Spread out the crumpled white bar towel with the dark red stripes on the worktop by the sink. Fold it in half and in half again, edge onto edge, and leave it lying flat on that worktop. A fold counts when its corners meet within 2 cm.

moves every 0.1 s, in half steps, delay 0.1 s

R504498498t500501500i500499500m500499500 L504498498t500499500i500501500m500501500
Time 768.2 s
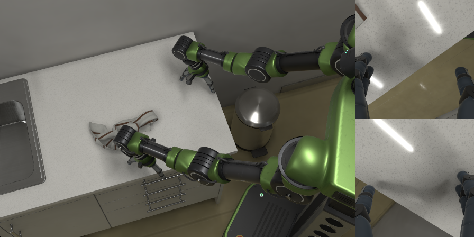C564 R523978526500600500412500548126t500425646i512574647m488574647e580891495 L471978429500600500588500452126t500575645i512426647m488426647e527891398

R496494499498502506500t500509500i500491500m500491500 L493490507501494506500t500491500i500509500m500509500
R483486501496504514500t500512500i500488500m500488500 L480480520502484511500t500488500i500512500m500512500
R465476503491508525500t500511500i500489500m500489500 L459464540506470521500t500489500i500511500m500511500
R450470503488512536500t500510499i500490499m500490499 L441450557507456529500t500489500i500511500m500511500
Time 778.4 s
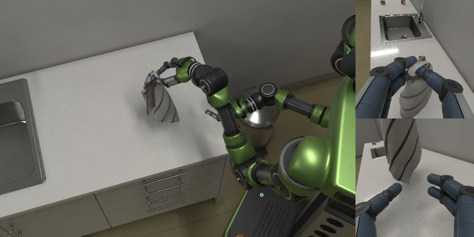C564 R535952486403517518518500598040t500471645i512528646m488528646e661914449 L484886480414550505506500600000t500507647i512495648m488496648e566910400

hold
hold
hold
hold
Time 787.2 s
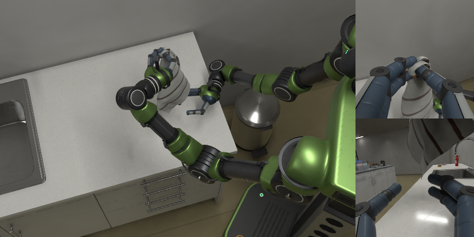C564 R510946482419483444443500582042t500470645i512529646m488529646e606910486 L490857485508533594600500491000t500506646i512495648m488496648e528891400

hold
hold
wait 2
R493494493500508500500
R482492488500516500500
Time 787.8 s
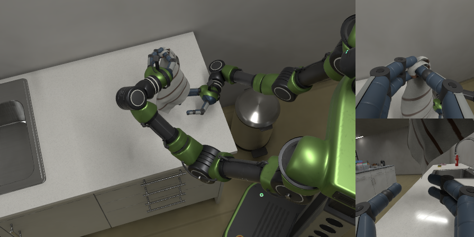C564 R510946482419483444443500582042t500470645i512529646m488529646e606910485 L490857485508533594600500491000t500506646i512495648m488496648e528891400

R470488480500526500500
R465486477500530500500
R461486476500530500500
R458486477500526500500
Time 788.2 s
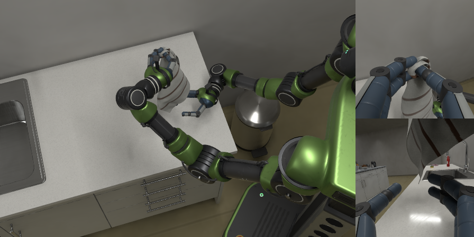C564 R505945480413483454454500589042t500470645i512529646m488529646e611913481 L490857485508533594600500491000t500506646i512495648m488496648e528891400

R455486477500520500500t500504499i500497499m500497499
R456488480t500502500i500498500m500498500
R461490484499506502500t500505499i500496500m500496500
R467492488t500499501i500501501m500501501
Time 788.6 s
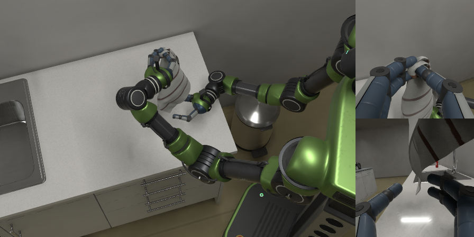C564 R496942476407483466466500594038t500472645i512527646m488527646e611914477 L490857485508533594600500491000t500506646i512495648m488496648e528891400

R482494491i500500501m500500501
R492496494i500501500m500501500
Rt500499500
Rt500505500i500495500m500495500
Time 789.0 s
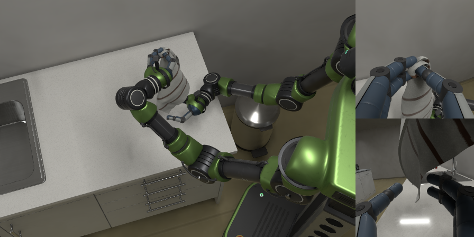C564 R492942474407482467466501594038t500472646i512527647m488527647e609913477 L490857485508533594600500491000t500506646i512495648m488496648e528891400

R503498499t500506500
Ri500495500m500495500
Rt500506500i500495500m500495500
Rt500506500i500495500m500495500
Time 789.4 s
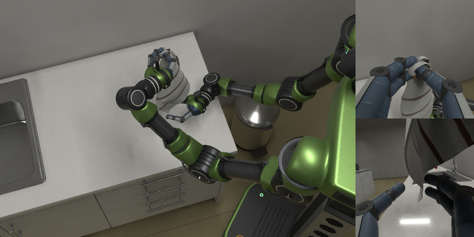C564 R492942474407482467466501594029t500477646i512523647m488523647e609913477 L490857485508533594600500491000t500506646i512495648m488496648e528891400

Rt500506500i500495500m500495500
Rt500506500i500495500m500495500
Rt500506500i500495500m500495500
Rt500506500i500495500m500495500
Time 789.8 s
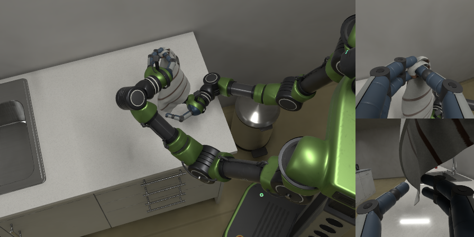C564 R492942474407482467466501594017t500483646i512518647m488518647e609913477 L490857485508533594600500491000t500506646i512495648m488496648e528891400

Rt500506500i500495500m500495500
Rt500506500i500494500m500494500
Rt500506500i500494500m500494500
Rt500506500i500494500m500494500
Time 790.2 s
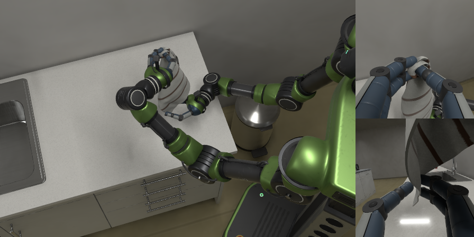C564 R492942474407482467466501594003t500491646i512511647m488511647e609913477 L490857485508533594600500491000t500506646i512495648m488496648e528891400

Rt500506500i500494500m500494500
Rt500505500i500494500m500494500
Ri500493499m500493499
Rt500505498i500496498m500496498
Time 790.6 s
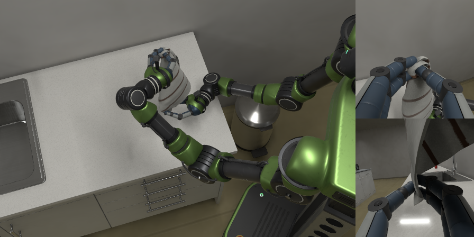C564 R492942474407482467466501594000t500494647i512507648m488507648e609913477 L490857485508533594600500491000t500506646i512495648m488496648e528891400

Rt500513493i500490495m500490495
Rt500521489i500484492m500484492
Rt500525485i500480490m500480490
hold
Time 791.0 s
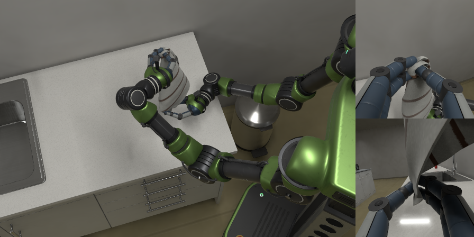C564 R492942474407482467466501594000t500495647i512507648m488506647e609913477 L490857485508533594600500491000t500506646i512495648m488496648e528891400

hold
hold
hold
hold
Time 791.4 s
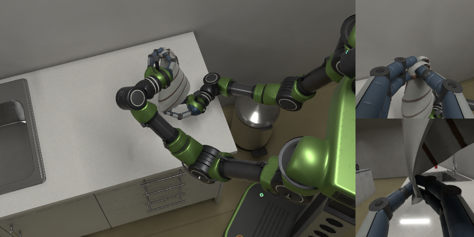C564 R492942474407482467466501594000t500496646i512506648m488505647e609913477 L490857485508533594600500491000t500506646i512495648m488496648e528891400

hold
hold
hold
hold
hold
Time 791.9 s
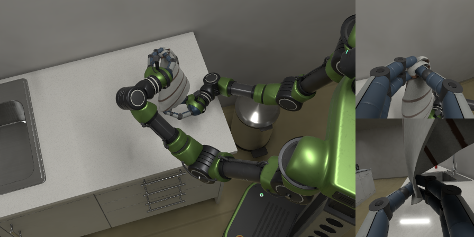C564 R492942474407482467466501594000t500496646i512506648m488505647e609913477 L490857485508533594600500491000t500506646i512495648m488496648e528891400

hold
R511488517505508496500 L490508482500492500500
R522478536512516493500 L478518464500484500500
R535464559518524488500 L465530441498474499500
R542456571522530485500 L458536426500470500500
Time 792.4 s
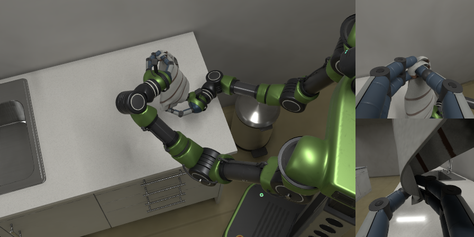C564 R494940478405486471471498596000t500496646i512506648m488505647e613914476 L487859482503533594600500497000t500506646i512495648m488496648e528892398

R546450579523534484500 L452540420497466501500
R546448583523536484500 L449544418499464502500
R542444581523536484500 L451550422498464499500
R536434576524534485500 L458558426498464499500
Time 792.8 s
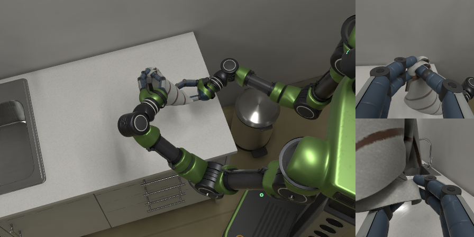C564 R501932492401499489489486598000t500496646i512506648m488505647e626917471 L478866468484534593599500517000t500507646i512495648m488496648e533899389

R528416566524532485500 L469568434498466499500
R521398559523530484500 L482576440500468500500
R515384553521530483500 L493584445500470500500
R511378548521530483500 L497590450500472500500
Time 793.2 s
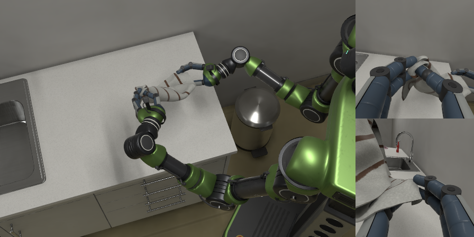C564 R505918504401509508505473596000t500496646i512506648m488505647e632918468 L472878457467534588593499536000t500507646i512495648m488496648e541906381

R505378537521530483500 L500594457499472502500
R493380522523528484500 L499596468501474503500
R476386496521528483500 L502600487502478504500
R464392471520530484500 L504604505503482502500
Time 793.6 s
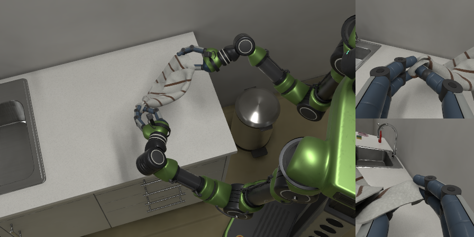C564 R505896511406517528519458589000t500496646i512506648m488505647e627918471 L471897450451533581586500551000t500507646i512495648m488496648e559914374

R450398448520530484500 L507608522503484502500
R444402436520532487500 L511608531505486503500m500514493
R441404430520530487500 L512608537505486503500t500492495i500506496m500505496
R441406430519530489500 L510606535505488503500t500510499i500488499m500487499
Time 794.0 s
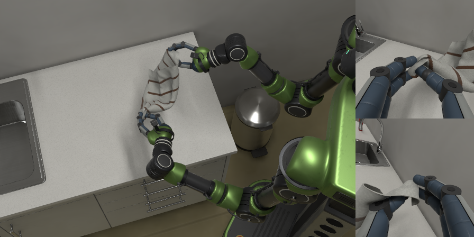C564 R497881503413521545528447580000t500496646i512506648m488505647e616916472 L472913454445531577581500558000t500507646i512495648m488496648e567916373

R449414435517526489500 L510596533505488503500t500523499i500479499m500482499
R459428446513522492500 L510578525t500526500i500475499m500475499
R476454467509514494500 L508550513502494501500t500518500m500481500
R491476485 L509522501i500491500m500489500
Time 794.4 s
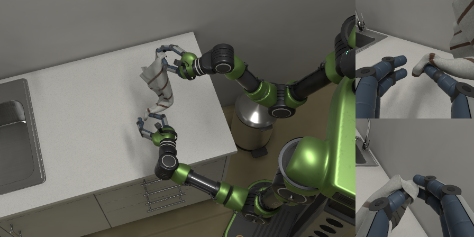C564 R488867493422521559536438570000t500496646i512506647m488505647e598909468 L473929459440528575578500563034t500528646i512476647m488477646e572917372

L511504491t500501500i500497500
L513498487
L519502482502500501500
L526510479
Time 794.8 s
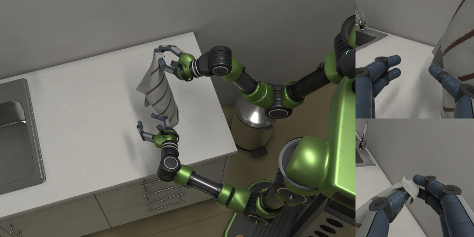C564 R487865492423521561537437568000t500496646i512506647m488505647e594907466 L475931457439528574577500564044t500531646i512470647m488470647e575918371

L541524474503500502500
L556538470504500505500
L573552466506500506500
L582560463507500507500
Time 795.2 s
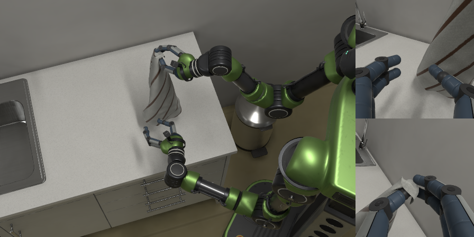C564 R487866492423521561537437568000t500496646i512506648m488505647e594907466 L481935453438525575577500564044t500531646i512470647m488470647e581918369

L587562462508500506500
L585562463508500506500
L574556468506500506500
L561546473504500505500
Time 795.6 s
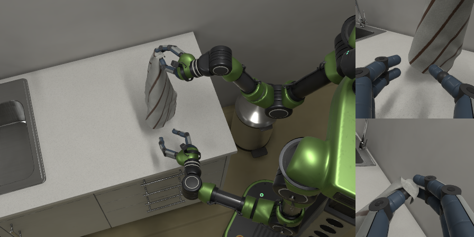C564 R488866492423521561537437568000t500496646i512506648m488505647e594907466 L495946447438520576577500564044t500531646i512470647m488470647e594918363

L540528483
L520514492502500501500
hold
L503500499
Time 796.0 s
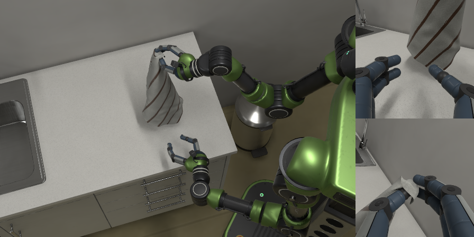C564 R487866492423521561537437568000t500496646i512506648m488505647e594907466 L502951444437518576577500564044t500531646i512470647m488470647e601917361

hold
hold
hold
hold
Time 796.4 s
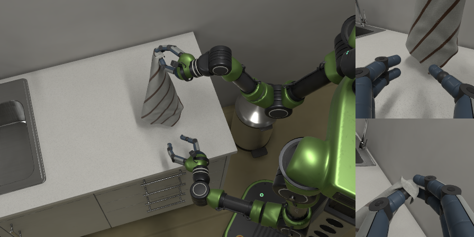C564 R487866492423521561537437568000t500496646i512506648m488505647e594907466 L502951444437518576577500564044t500531646i512470647m488470647e601917361

R504500501 L503498502
hold
hold
hold
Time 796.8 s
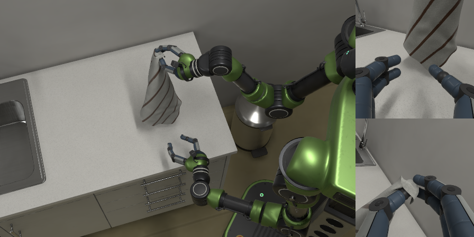C564 R488866492423521561537437568000t500496646i512506648m488505647e594908467 L502951445437518576577500564044t500531646i512470647m488470647e601917361

hold
hold
hold
hold
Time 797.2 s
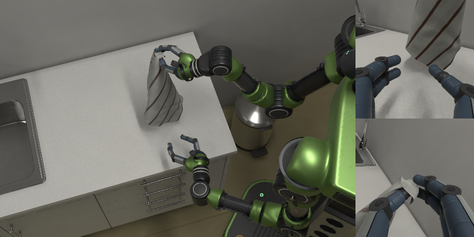C564 R488866492423521561537437568000t500496646i512506648m488505647e594908467 L502951445437518576577500564044t500531646i512470647m488470647e601917361

L503500499
hold
hold
hold
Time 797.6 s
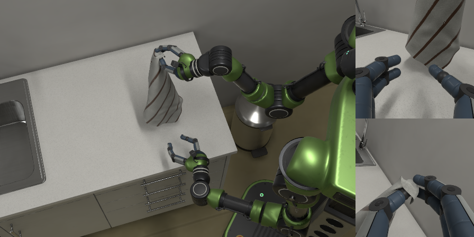C564 R488866492423521561537437568000t500496646i512506648m488505647e594908467 L502951445437518576577500564044t500531646i512470647m488470647e601917361

hold
hold
hold
hold
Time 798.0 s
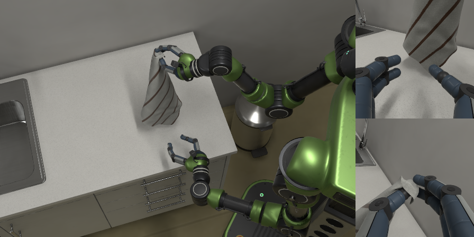C564 R488866492423521561537437568000t500496646i512506648m488505647e594908467 L502951445437518576577500564044t500531646i512470647m488470647e601917361

hold
hold
hold
hold
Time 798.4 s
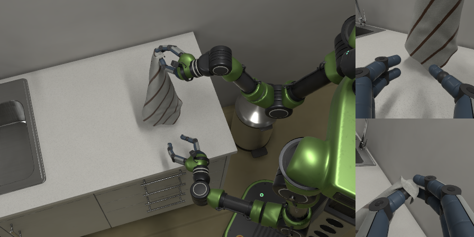C564 R488866492423521561537437568000t500496646i512506648m488505647e594908467 L502951445437518576577500564044t500531646i512470647m488470647e601917361

hold
hold
hold
hold
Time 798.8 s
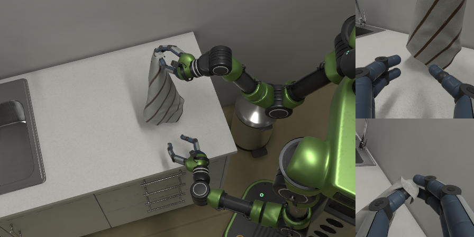C564 R488866492423521561537437568000t500496646i512506648m488505647e594908467 L502951445437518576577500564044t500531646i512470647m488470647e601917361

hold
hold
hold
hold
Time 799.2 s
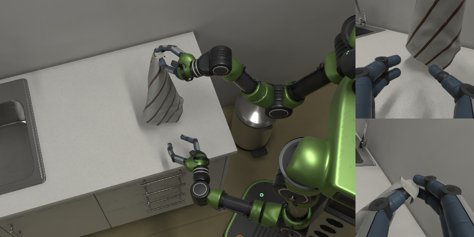C564 R488866492423521561537437568000t500496646i512506648m488505647e594908467 L502951445437518576577500564044t500531646i512470647m488470647e601917361

hold
hold
hold
hold
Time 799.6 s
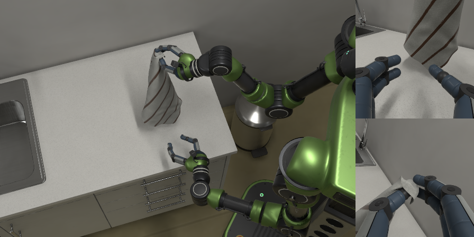C564 R488866492423521561537437568000t500496646i512506648m488505647e594908467 L502951445437518576577500564044t500531646i512470647m488470647e601917361

hold
hold
hold
hold
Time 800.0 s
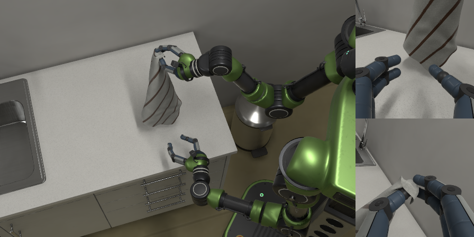C564 R488866492423521561537437568000t500496646i512506648m488505647e594908467 L502951445437518576577500564044t500531646i512470647m488470647e601917361

hold
hold
hold
hold
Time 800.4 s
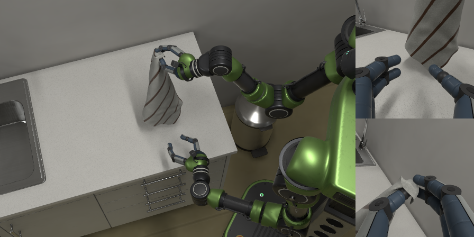C564 R488866492423521561537437568000t500496646i512506648m488505647e594908467 L502951445437518576577500564044t500531646i512470647m488470647e601917361

hold
hold
hold
hold
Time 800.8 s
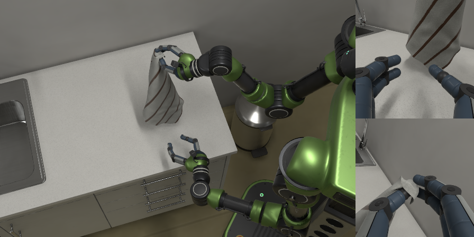C564 R488866492423521561537437568000t500496646i512506648m488505647e594908467 L502951445437518576577500564044t500531646i512470647m488470647e601917361

hold
hold
hold
hold
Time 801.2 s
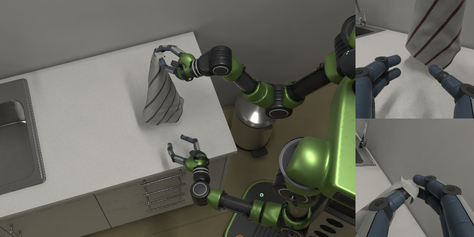C564 R488866492423521561537437568000t500496646i512506648m488505647e594908467 L502951445437518576577500564044t500531646i512470647m488470647e601917361

hold
hold
hold
hold
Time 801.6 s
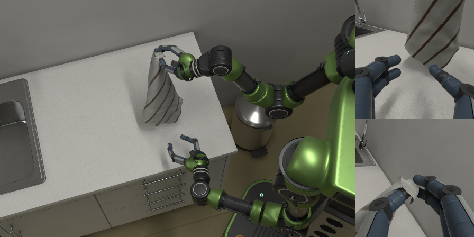C564 R488866492423521561537437568000t500496646i512506648m488505647e594908467 L502951445437518576577500564044t500531646i512470647m488470647e601917361

hold
hold
hold
hold
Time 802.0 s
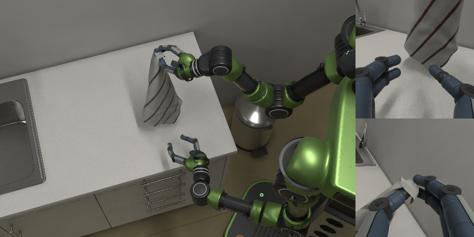C564 R488866492423521561537437568000t500496646i512506648m488505647e594908467 L502951445437518576577500564044t500531646i512470647m488470647e601917361

hold
hold
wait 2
R503498499516492494500 L500496500500504500500t500503500i500497500m500497500
R504496498532484488500 L497496501500506500500
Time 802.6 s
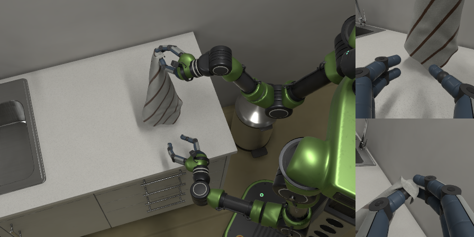C564 R487866492423520560536435567000t500496646i512506648m488505647e594908467 L502951445438518576577500563044t500531646i512470647m488470647e600917361

R503496495552474479500 L494494501500510500500m500497500
R503494495563470477500 L492494502500514500500
R502494494570466474500 L492494502502516501500
R503494495572464471500 L492494502500516500500
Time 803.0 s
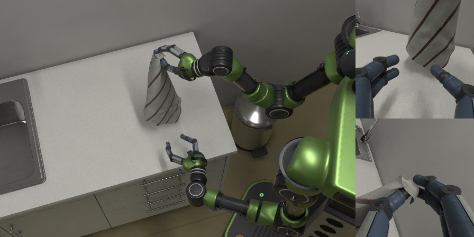C564 R487865491415511552517412545000t500496646i512506647m488505647e595908466 L500950445443517580582500558049t500534645i512467647m488468647e597918363

R503496495573464469500 L492494502500516500500
R503494495574464472500 L492494502500514500500
R503494495574464472500 L490494501500514500500
R503492495575464473500 L492494502500516500500
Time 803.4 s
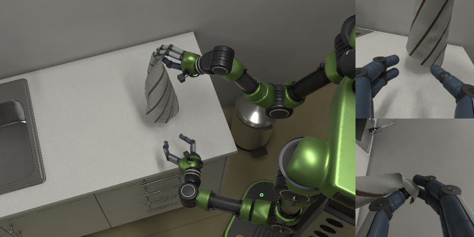C564 R487864490407506536495400505000t500496646i512506647m488505647e595908467 L499949445451517585586500550049t500534645i512467647m488467647e591918365

R503492495575464473500 L492494502500516500500
R501492496575464473500 L492494502500516500500
R501492496574464475500 L492492502500516500500
R501492496574464475500 L493492500500516500500
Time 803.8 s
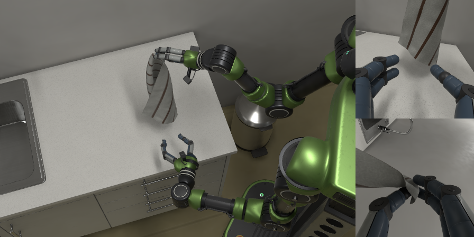C564 R487863489403508521485408464000t500496646i512506647m488505647e595908467 L497949446458517589590500543049t500534645i512467647m488467647e587918366

R503492495575462478500 L491492499500514500500
R503492495574460479500 L493494500500514500500
R503492495574458482500 L492494502499514502500
R502492497574456482500 L493494503499516502500
